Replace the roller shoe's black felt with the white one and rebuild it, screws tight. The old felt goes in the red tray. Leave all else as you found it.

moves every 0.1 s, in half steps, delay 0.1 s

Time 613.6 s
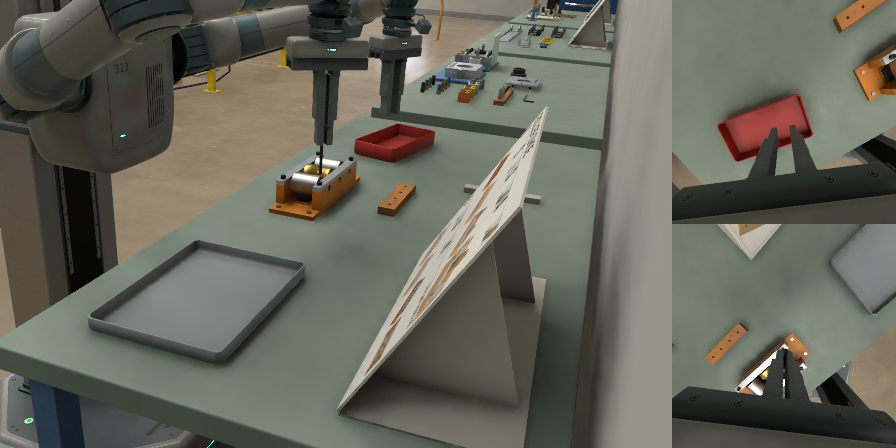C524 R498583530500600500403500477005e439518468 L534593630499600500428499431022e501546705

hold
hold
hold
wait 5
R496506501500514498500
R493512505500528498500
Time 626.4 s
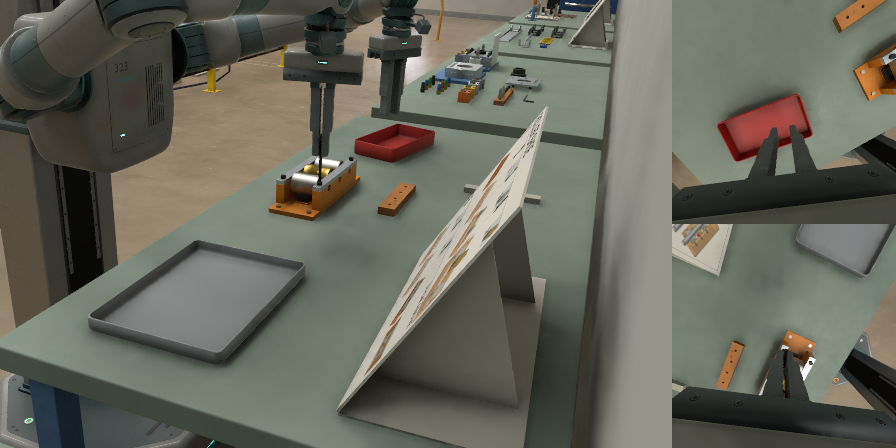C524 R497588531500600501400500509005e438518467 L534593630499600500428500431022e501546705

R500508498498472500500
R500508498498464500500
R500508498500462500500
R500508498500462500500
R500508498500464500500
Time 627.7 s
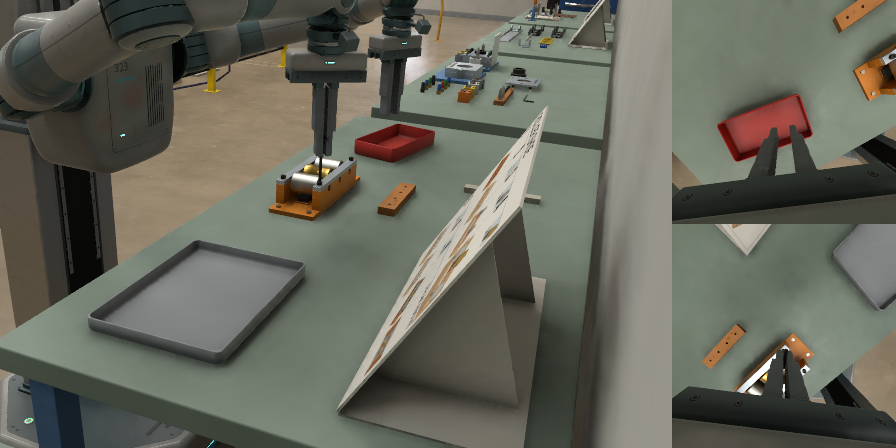C524 R497588531500600501404500473005e440522467 L534593630499600500428499431022e501546705

R496484499498506500500
R496474499498516500500
R494472499498536500500e492472511
R492476497500558500500e487470508
R490484496500578500500e485470506
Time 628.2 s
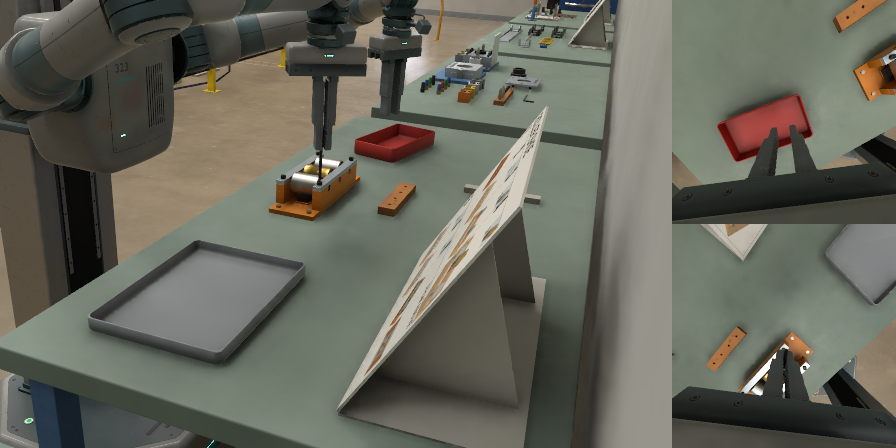C524 R497584531500600500401500487005e438517468 L534593630499600500428499431022e501546705

R488492496502586500500e485474504
R488496496502574500500
R492498497500554500500
R494498497500528500500
hold
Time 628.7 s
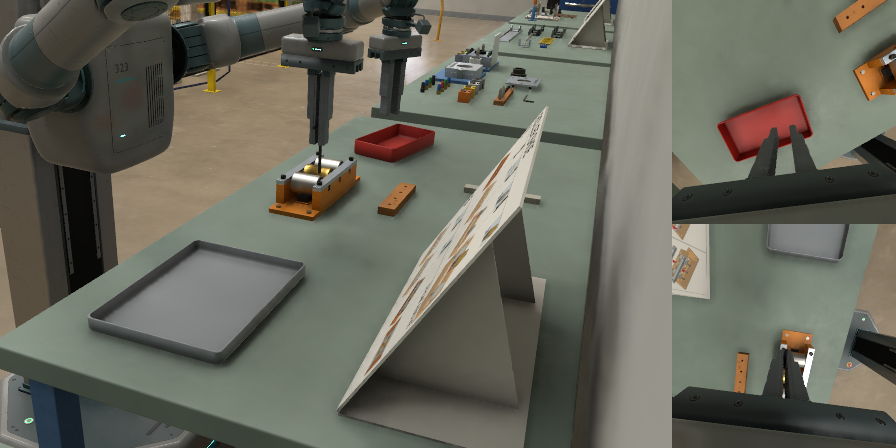C524 R496583530500600500408500538005e436513469 L534593630499600500428499431022e501546705

hold
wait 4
R498498500500502500500
hold
hold
hold
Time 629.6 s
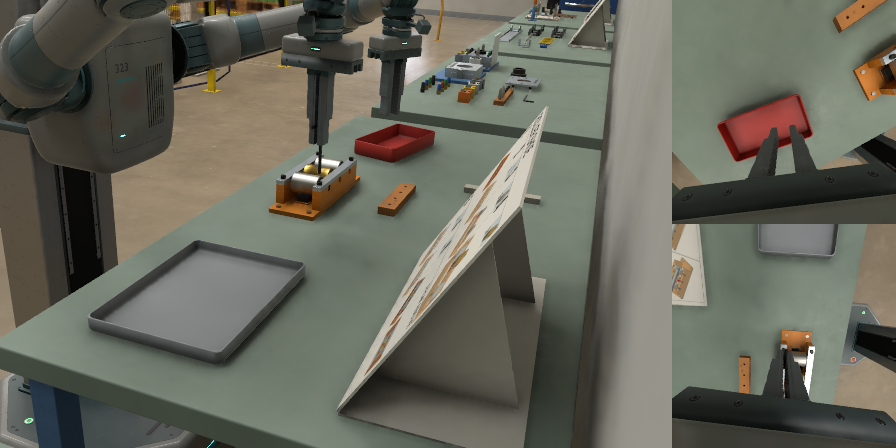C524 R496583530500600500410500543005e436512469 L534593630499600500428499431022e501546705

R496504501500510498500
R496508501500524498500
R495514503500540500500
R495516505500550500500
R495516505500542500500
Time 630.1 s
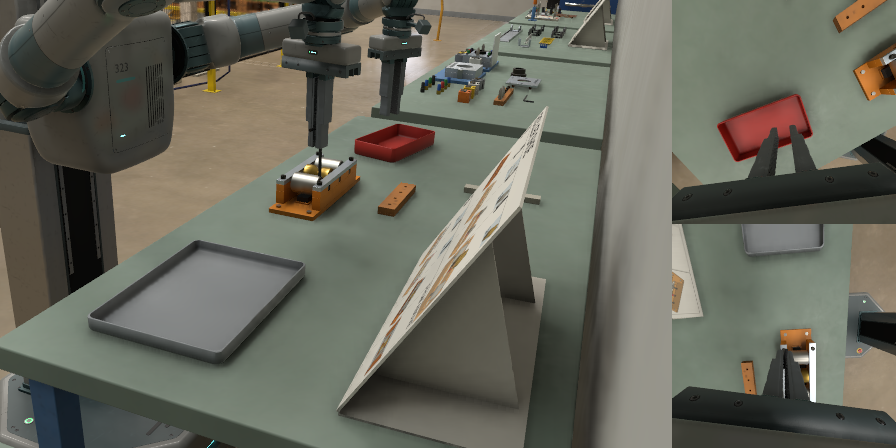C524 R495585531500600500421500561005e436511470 L534593630499600500428500431022e501546705

R495512503500528500500
R496506501500514500500
R496506499
R496508499
R498510500
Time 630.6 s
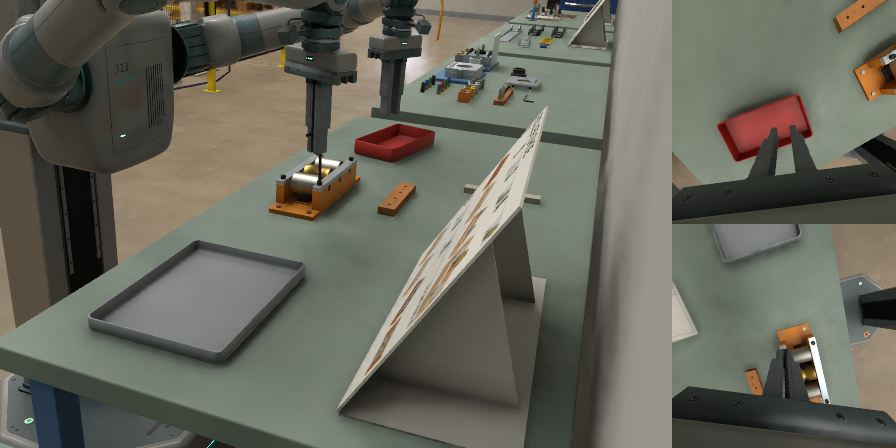C524 R495587531500600500430500571005e436511470 L534593630499600500428499431022e501546705

R496510497
R496508497
hold
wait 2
R499508496
R501508494
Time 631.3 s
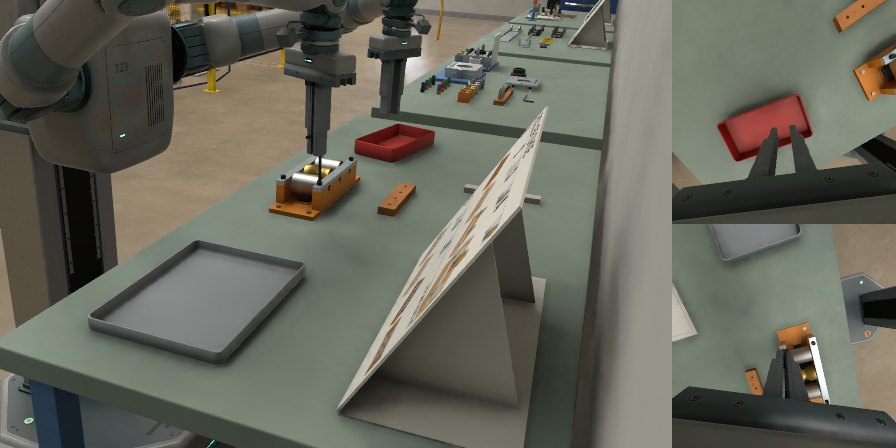C524 R495588532501600500430500571005e436512470 L534593630499600500428500431022e501546705

R501508496500490500500
R500508498498484500500e508504503
R498508500498502500500e505498507
R496510501498522500500e503492509
R494510501
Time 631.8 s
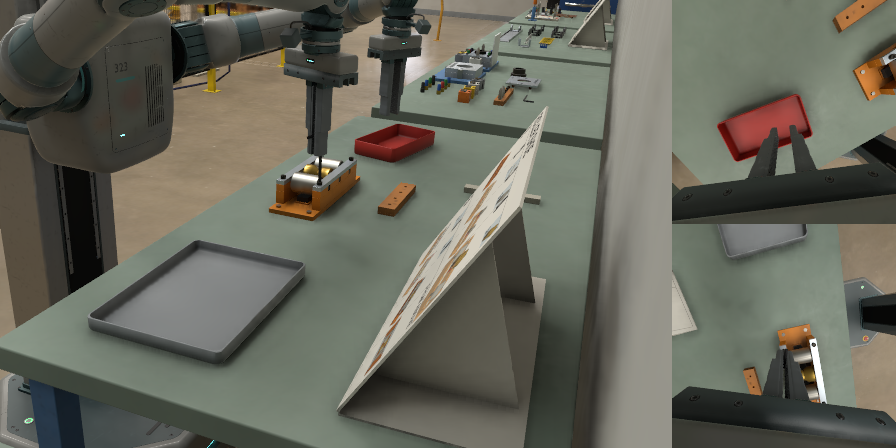C524 R495588531500600500428500570005e436511470 L534593630499600500428500431022e501546705

R494510497500504500500
R495510493500482500500
R497508491500474502500
R497508493500492502500
R497508493500518502500
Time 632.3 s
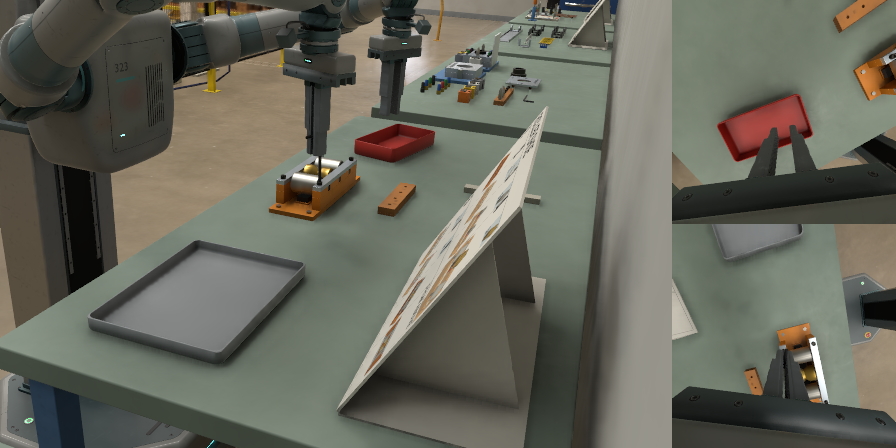C524 R495588531501600501427501568005e435511469 L534593630499600500428499431022e501546705

R499508496498524502500
R499508496498514502500
R498508498498498502500
R498508498498490500500
R498508498498490500500
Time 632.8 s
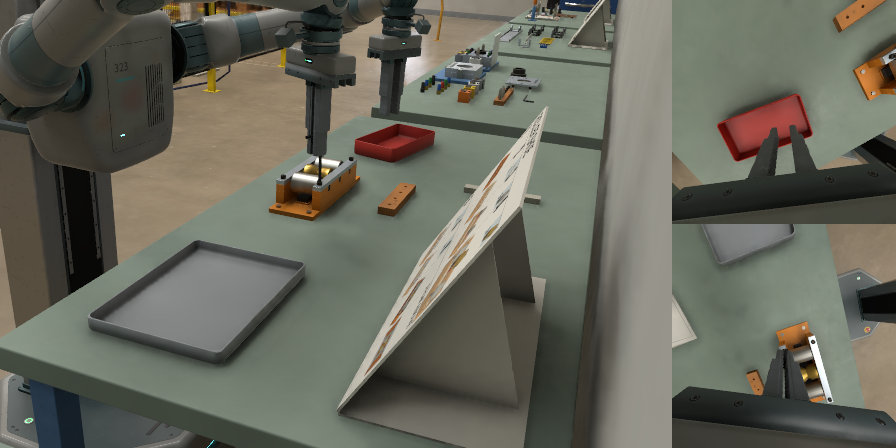C524 R495588531500600501432499573005e436511469 L534593630499600500428500431022e501546705

hold
hold
hold
R498508498498486500500
R499508496498472500500
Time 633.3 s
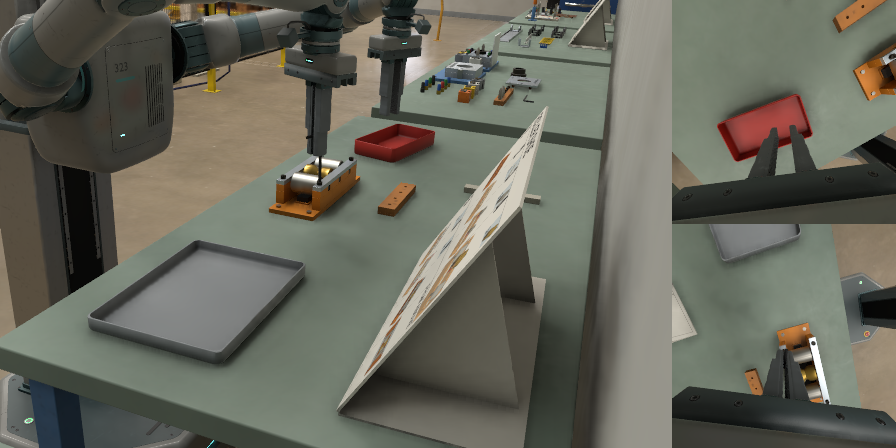C524 R495588531500600501429500571005e436512470 L534593630499600500428500431022e501546705

R501508496498464500500
R501508496500462500500e509516497
R501508496500462500500e507514497
R501508496500464500500
R501508496500474500500
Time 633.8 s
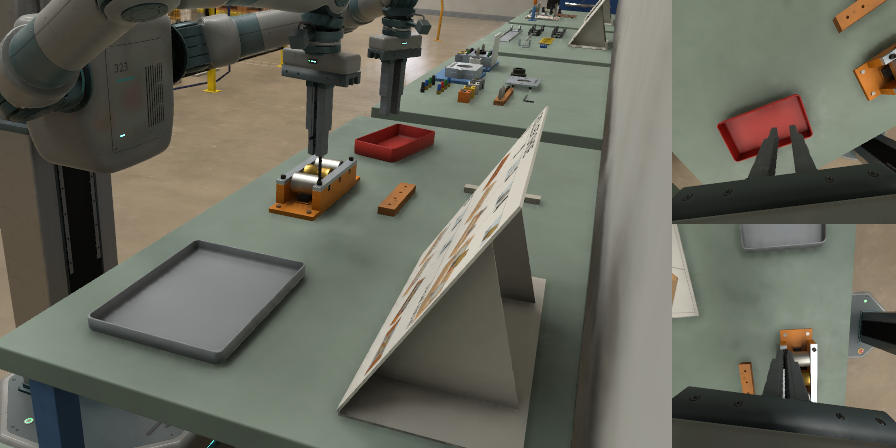C524 R495588531500600500414500552005e437513469 L534593630499600500428500431022e501546705

hold
hold
hold
R498508498498486500500
R500508498498472500500
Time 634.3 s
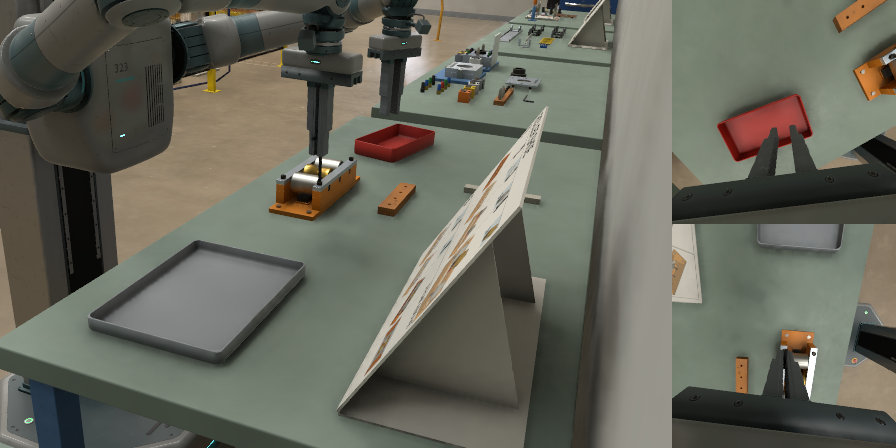C524 R496588531500600501409500541005e437515468 L534593630499600500428500431022e501546705

R501508496498464500500
R503510496500462500500
R503510496500462500500
R502510498500464500500
R500510498498474500500
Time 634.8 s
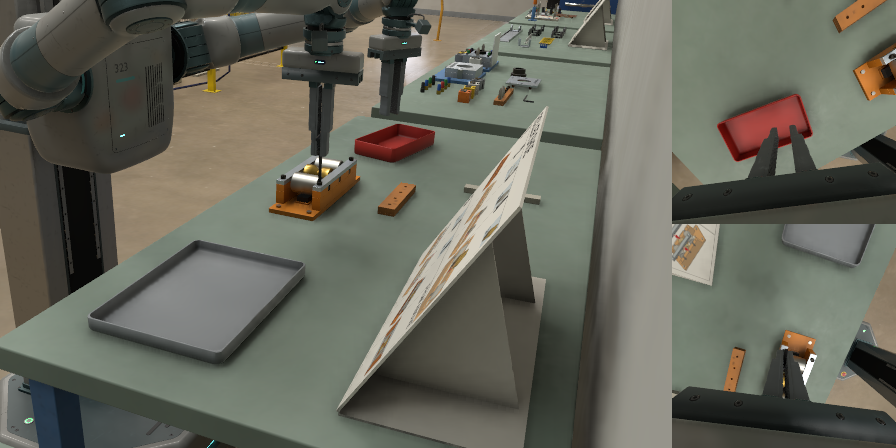C524 R496588531500600501401500515005e438518468 L534593630499600500428500431022e501546705

hold
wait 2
R498508498
R498506498
R498500498
R498494498500498500500
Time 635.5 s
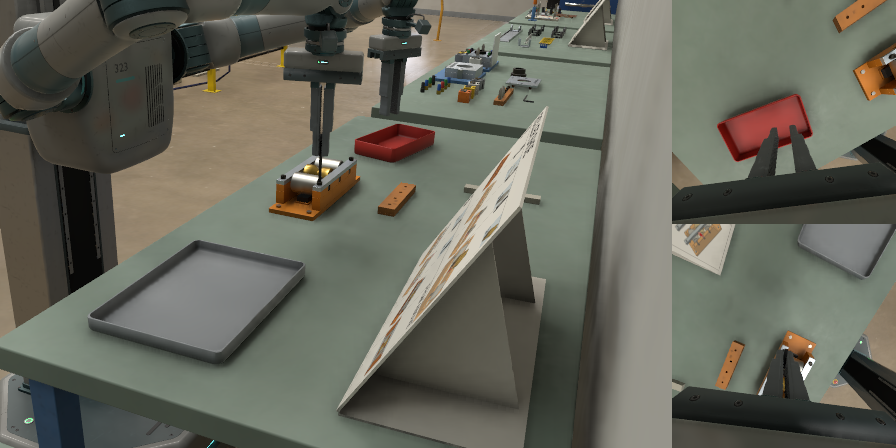C524 R497588531500600500400500507005e439518468 L534593630499600500428499431022e501546705

R498484498500494500500
R499474496500488498500e497490504
R501472496500474498500e499492504
R501476496500460498500
R503484496500456500500
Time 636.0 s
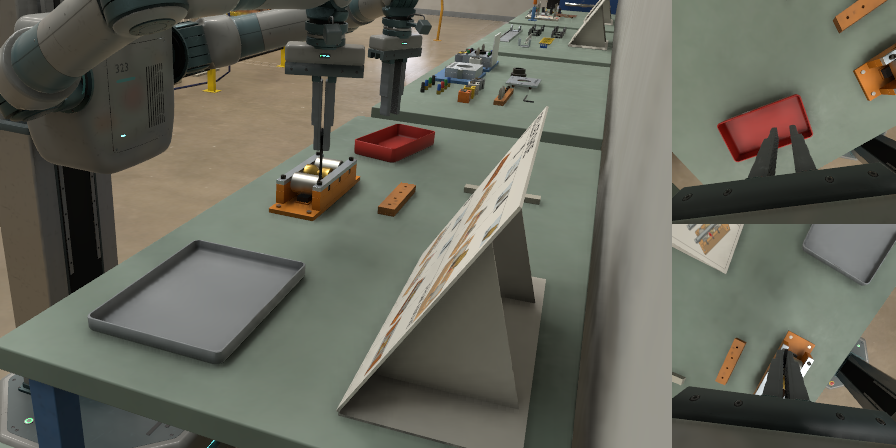C524 R497584530501600500400501496005e438517468 L534593630499600500428500431022e501546705

R503492494498462500500
R501496496500476500500
hold
hold
hold
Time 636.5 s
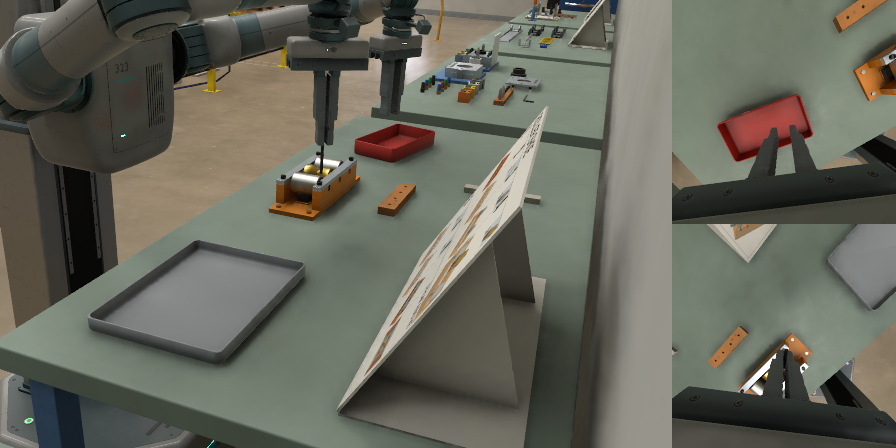C524 R498583530500600500403500475005e439518467 L534593630499600500428499431022e501546705

hold
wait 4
R496506501500514500500
R493512503500530500500
R491518503500546500500
R491518503500550500500
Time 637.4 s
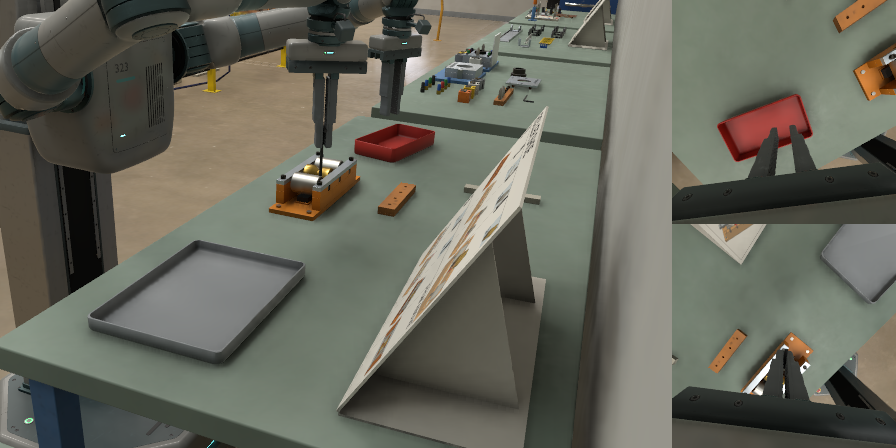C524 R497585530500600500401500490005e439518468 L534593630499600500428499431022e501546705

R494514501500536500500e501494506
R496510501500518500500
R498508500500506500500
R496510499
R496512497
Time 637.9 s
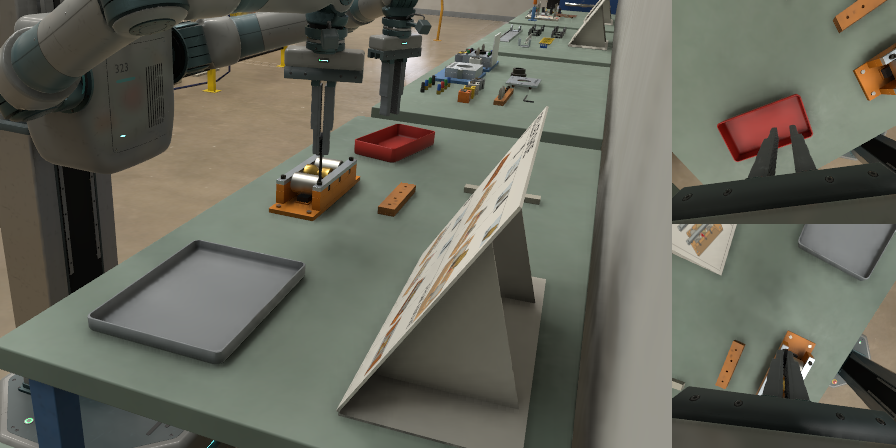C524 R497587531500600500400500507005e438517468 L534593630499600500428499431022e501546705

R498510498
hold
hold
hold
R499510496
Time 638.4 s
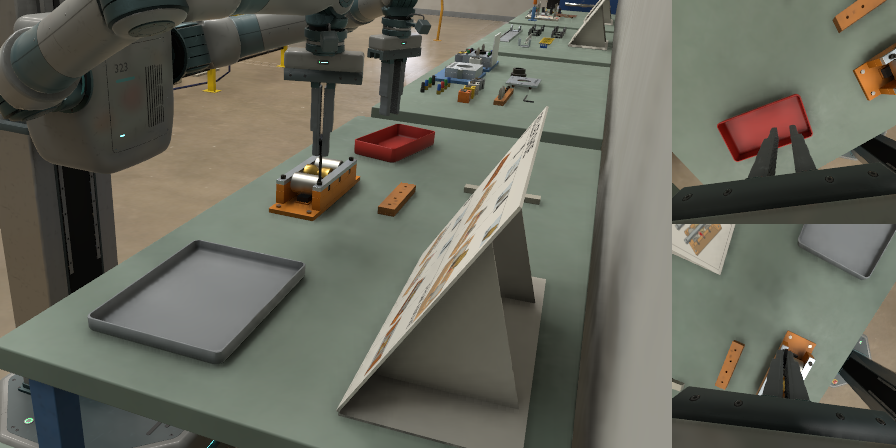C524 R497588531500600500400500507005e439518468 L534593630499600500428500431022e501546705

R501510494498498500500
R501510496498490500500
R502510498498486500500
R498510500498502500500
R494510499498522500500
R492510499
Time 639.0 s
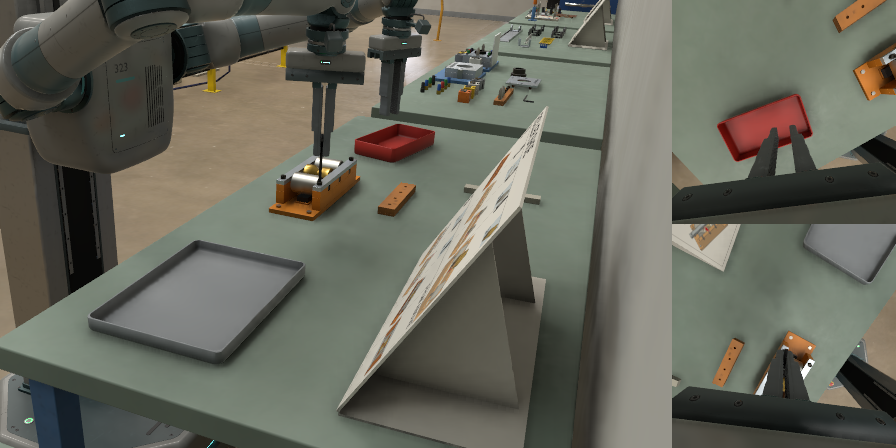C524 R497588531499600500400499505005e439518468 L534593630499600500428500431022e501546705

R492510497500504498500
R497510495500482500500
R497510493500474502500
R497508493500492502500
R497508493498518502500
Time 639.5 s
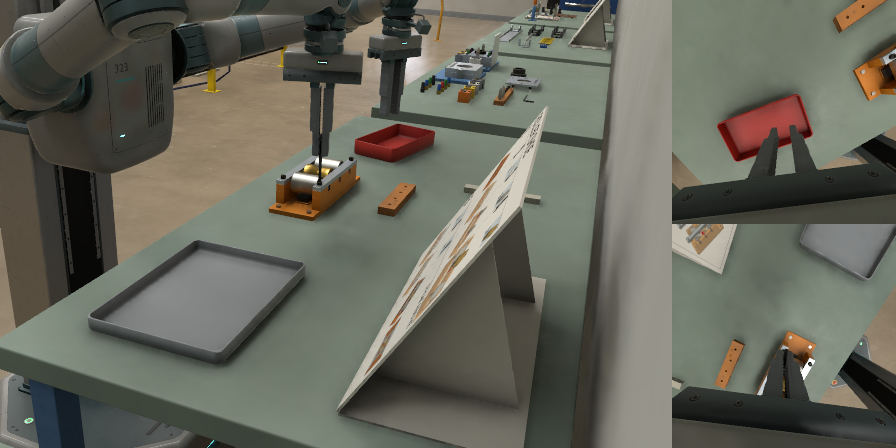C524 R497588531500600501400500502005e438519467 L534593630499600500428499431022e501546705

R499508494498522502500
R501508496
R500508498498498500500
R498508500498490498500
hold
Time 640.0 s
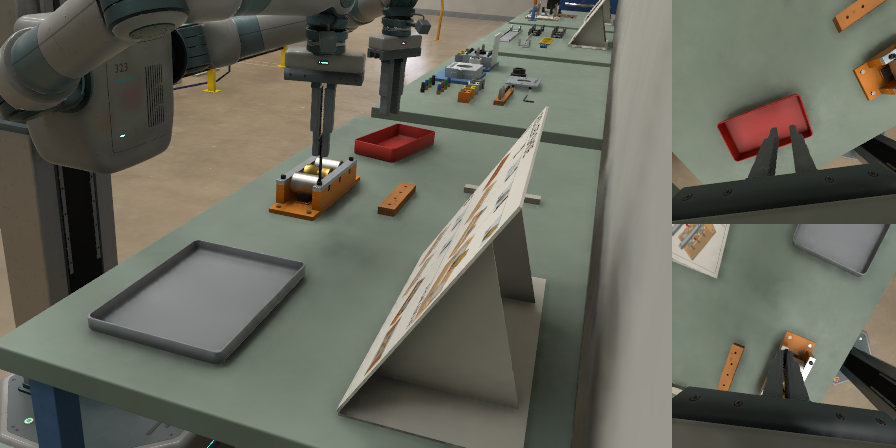C524 R497588530499600500400499510005e439519468 L534593630499600500428500431022e501546705

hold
hold
R500508498500486500500e506504503
R500508498500472500500
R502508498500464500500
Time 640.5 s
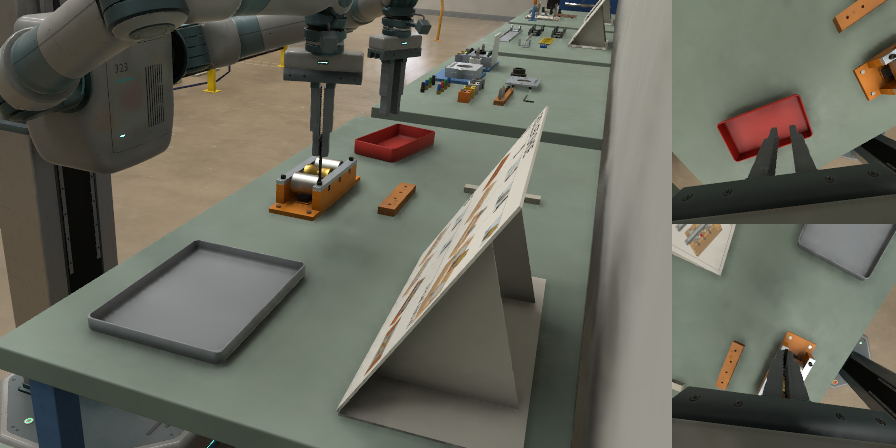C524 R497588530500600500400500505005e439518468 L534593630499600500428500431022e501546705

R502508498500462500500
R502508500500462500500
R502508500498462500500
R500508500498474500500
R498508500500486500500
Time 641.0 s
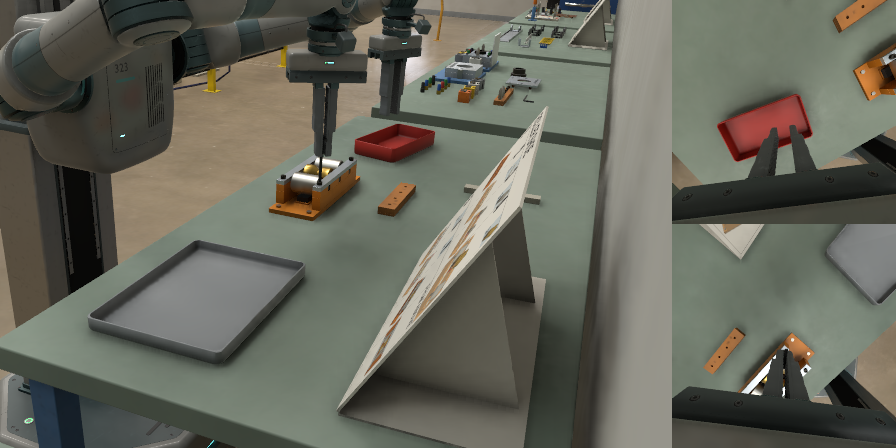C524 R498588531500600500403500474005e440521468 L534593630499600500428500431022e501546705

hold
hold
hold
R498508500500486500500
R500508500500474500500
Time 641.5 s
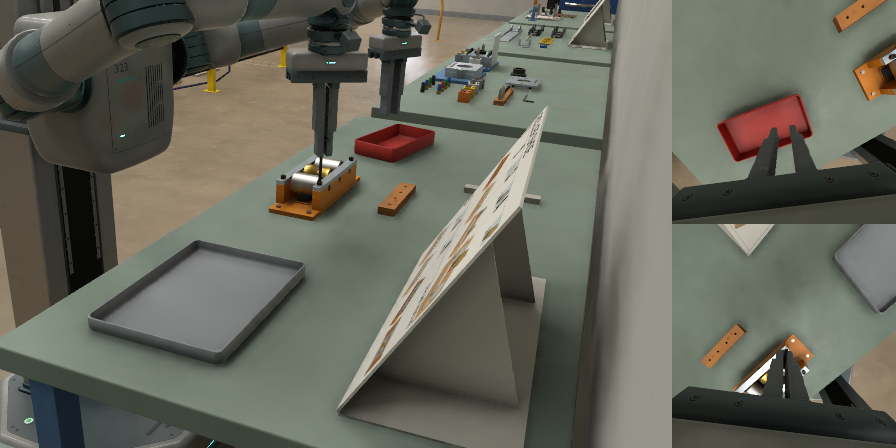C524 R498588531500600500404500471005e440521467 L534593630499600500428500431022e501546705

R502510500500464500500
R502510500500462500500
R502510500500460500500e510514502
R502510500500462500500e508510501
R500510500500474500500e506508501
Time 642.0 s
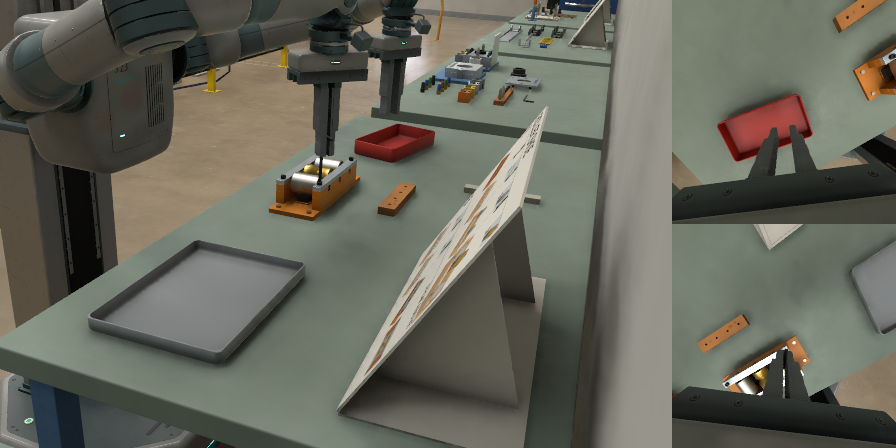C524 R498588531500600500416500446005e442523467 L534593630499600500428500431022e501546705

Re506510501
hold
hold
hold
R494508497500540500500
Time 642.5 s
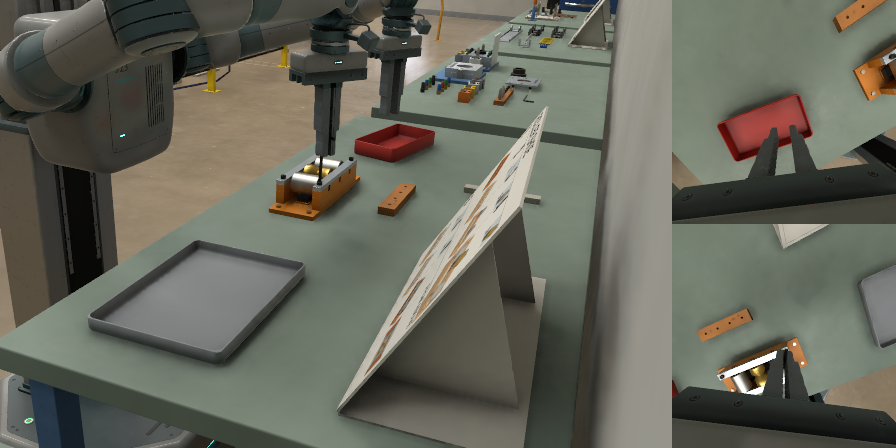C524 R499588531500600500420500439005e442523467 L534593630499600500428500431022e501546705

R490506496500582500500
R486504496500610500500e487472504
R486502498500618500500e487466508
R486502500500618500500e486464510
R486502502500620500500
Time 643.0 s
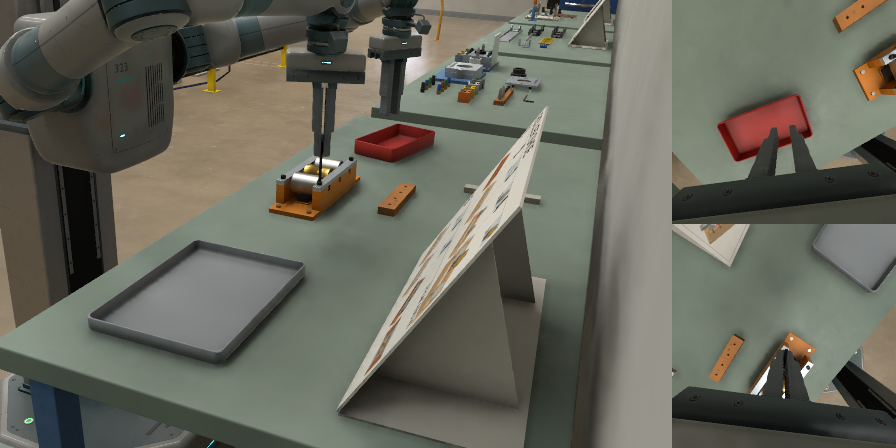C524 R497588530500600500401500511005e438517468 L534593630499600500428500431022e501546705

R487502504500618500500
R489502506500620500500
R491502509500618500500e491460521
R491502509500618500500e488456524
R493502509500618498500
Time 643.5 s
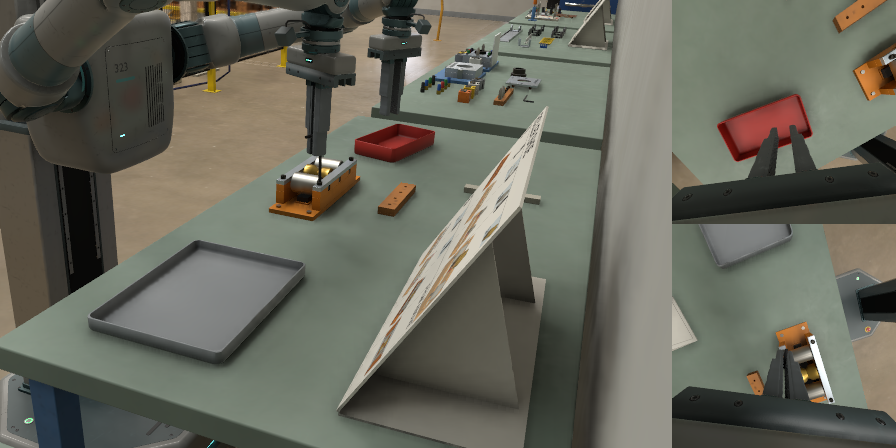C524 R495588532499600500442500581005e436511471 L534593630499600500428500431022e501546705

R494502509500620498500
R496502510500618500500
R498502510500612500500
R499502506500578500500e499472530
hold
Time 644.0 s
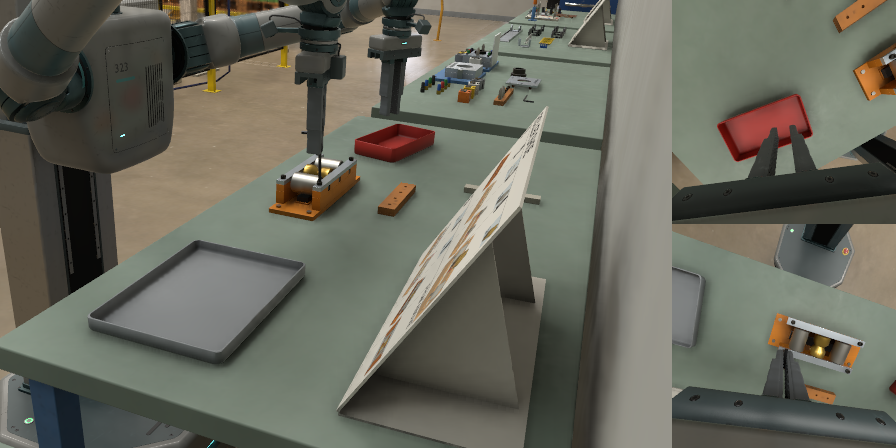C524 R494588534500600500532500595005e433500478 L534593630499600500428499431022e501546705

hold
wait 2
R498500498
R498496498
R498492498
R498486500500500500500
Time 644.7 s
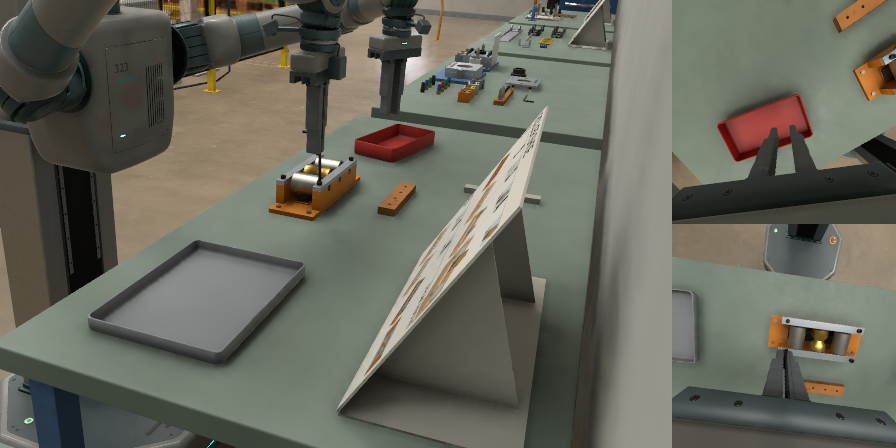C524 R494588534500600500537500593005e433499479 L534593630499600500428499431022e501546705

R496478501500504500500
R491472505498512500500
R480474511500534500500
R469478517500556500500
R455484525500580500500
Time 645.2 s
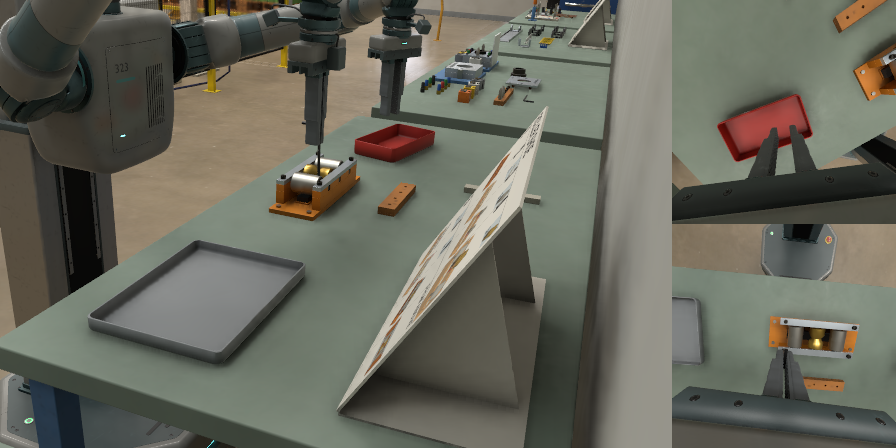C524 R492583536500600500549500587005e430494481 L534593630499600500428499431022e501546705

R449490530500594500500
R446496532500598500500e463438553
R449498530500594500500e465442555
R460498522500574500500
R471498516500552500500
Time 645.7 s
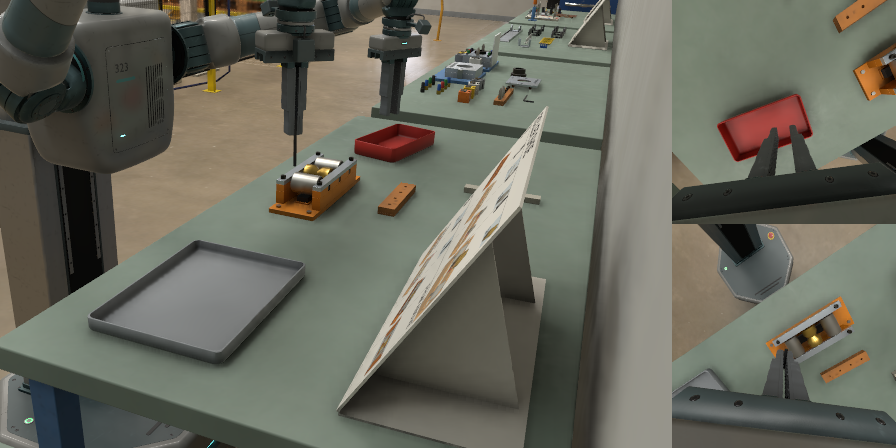C524 R482582542500600499594500535005e421481492 L534593630499600500428499431022e501546705

R485500506500528500500
hold
R496498499
hold
hold
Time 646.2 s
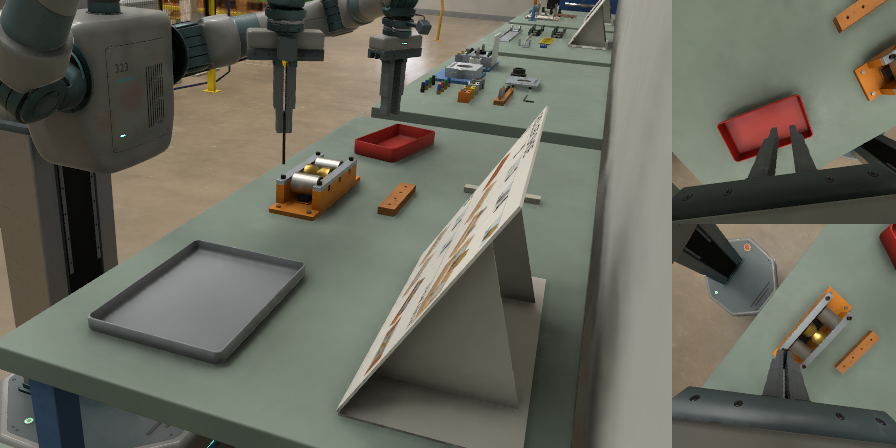C524 R479582544500600499598500518005e419479494 L534593630499600500428499431022e501546705

hold
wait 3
R498506498502502500500
R499512496502504500500
R499518494502506500500
R499520492500506500500
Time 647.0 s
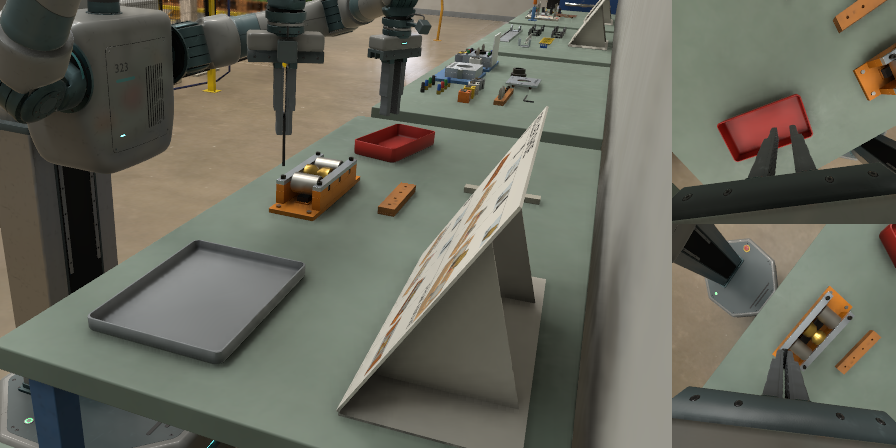C524 R479584543500600500599500516005e420479494 L534593630499600500428499431022e501546705

R499516494500506500500
R497512495
R496510499
R496510499
R498508500
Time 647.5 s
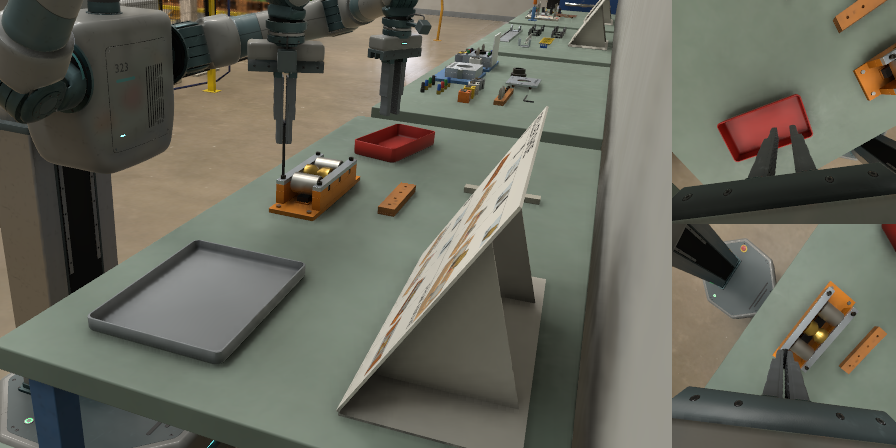C524 R479587543500600500599500513005e422480494 L534593630499600500428500431022e501546705

R498506500
hold
hold
hold
R492500497502454500500
R488500496502406500500
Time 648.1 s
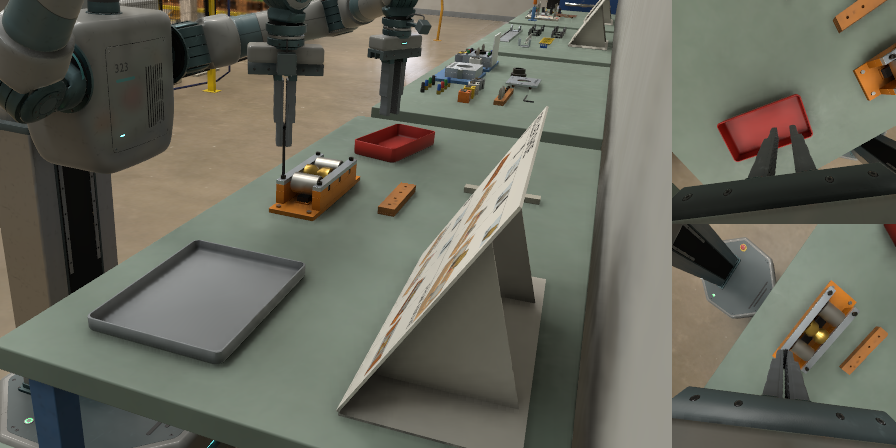C524 R480588543500600500599500513005e422480494 L534593630499600500428500431022e501546705

R487500492502374500500
R487500490502368498500
R489500490502368498500e520560436
R492500489500366498500e519558444
R494500487500366500500e520560449
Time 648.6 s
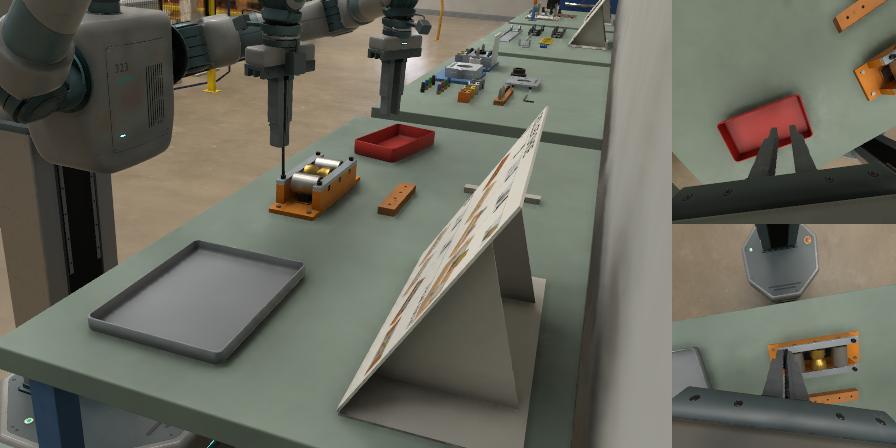C524 R477588541500600500545500589005e426493478 L534593630499600500428500431022e501546705

R496500487500366500500e522564451
R498500486502368500500e521564455
R500500486502368500500e521562459
R504500488502366500500e522560465
R506500489500366500500e524558474
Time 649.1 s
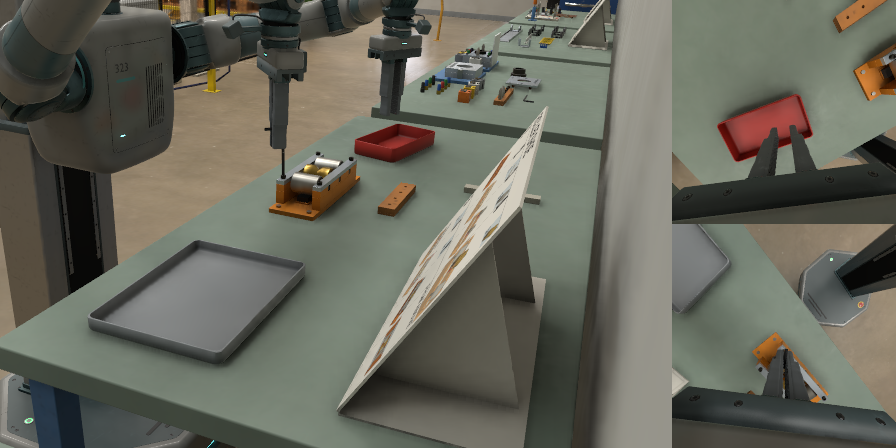C524 R478588538500600500446500584005e430506468 L534593630499600500428499431022e501546705

R507500491500366500500e526558478
R509500493500368500500e525556482
R509500497500368500500e527552486
R508500499500368498500e526550490
R508500501500368498500e526548492
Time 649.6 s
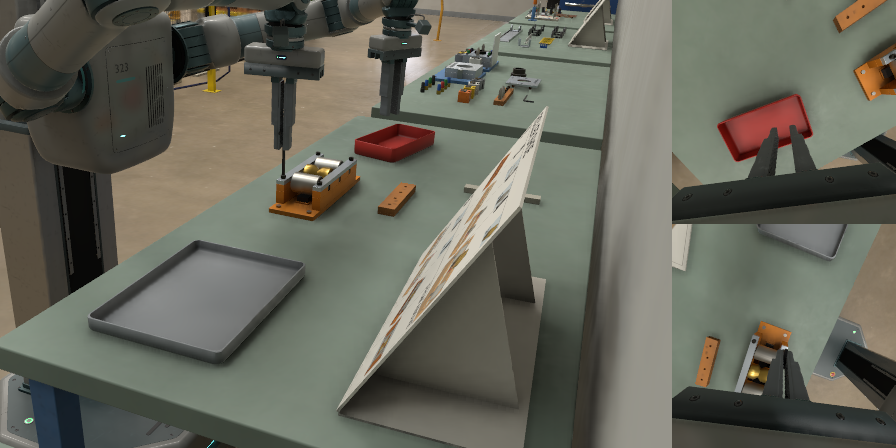C524 R480588537500600500400500495005e435517465 L534593630499600500428499431022e501546705

R510500504500368500500e527548496
R507500505500368500500e528546500
R507500509500366500500e528544502
R502500511500366500500e526542502
R500500510500368500500e526542504
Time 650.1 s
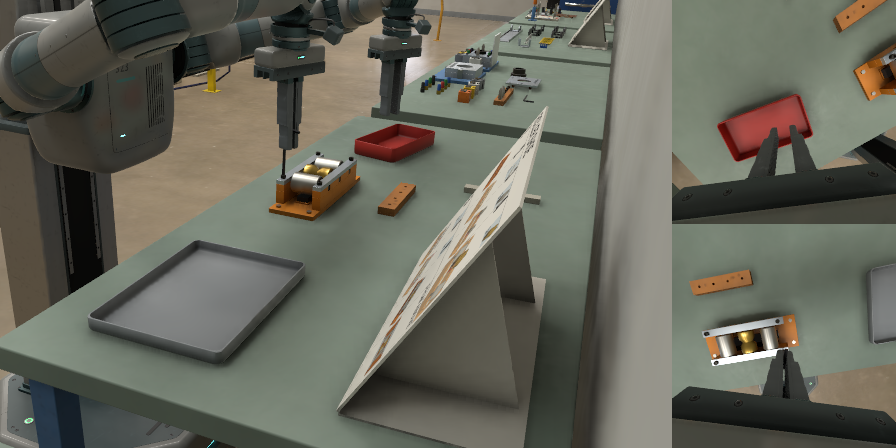C524 R482588538500600500445500417005e440525464 L534593630499600500428499431022e501546705

R498500512500368500500e525542506
R496500512500376500500e521536505
R495500507500414500500
R495500503500458500500
hold
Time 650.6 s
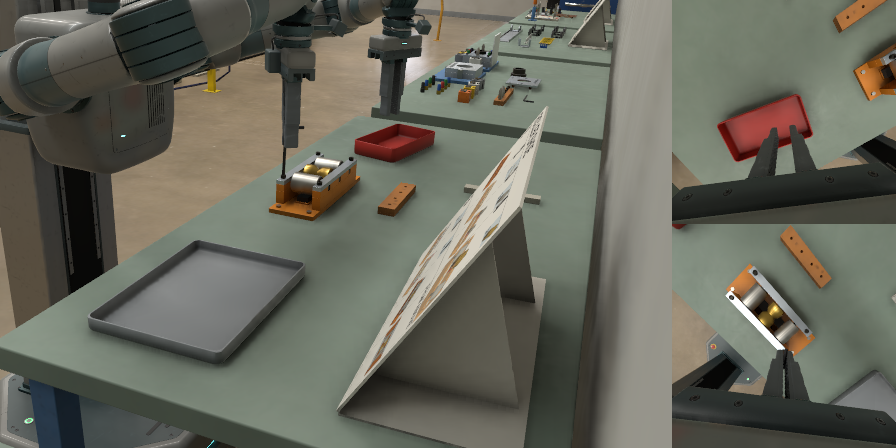C524 R483588541500600500536500407005e444532466 L534593630499600500428499431022e501546705

R496500499500498500500
hold
L496498497
L492498485500504500500
R498496498 L485500467500510500500
R498490498 L473502439500518498500
